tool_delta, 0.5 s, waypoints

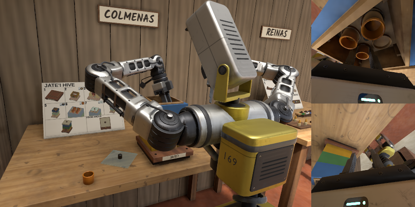R 305 222 934, -13 93 -35, 93 0 -37, 43. L 70 239 855, 35 92 -14, 37 0 93, 36. Base. Camera 1292, 1 25 97, 100 -4 0

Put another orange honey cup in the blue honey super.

R500500500 L500499500500500500515 B500500500
